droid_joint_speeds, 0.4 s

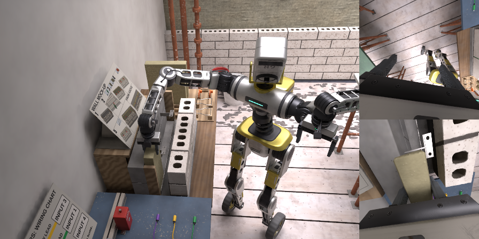R joints 111 49 -123 78 -73 77 -10, 516 -342 301, 0 -1 -100, -55 84 -1, 50. L joints 13 127 19 111 137 -103 28, 279 337 559, 0 0 -100, 0 -100 0, 110. Torso joints 479. Base. Camera 1197 533 1470, -54 -52 -66, -64 76 -8

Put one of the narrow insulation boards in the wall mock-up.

[-0.01, 0.00, 0.00, -0.01, 0.01, 0.00, -0.01, 0.28, 0.00, 0.00, 0.00, 0.00, 0.00, 0.00, 0.00, 0.00, 0.000, 0.000, 0.000, 0.000]
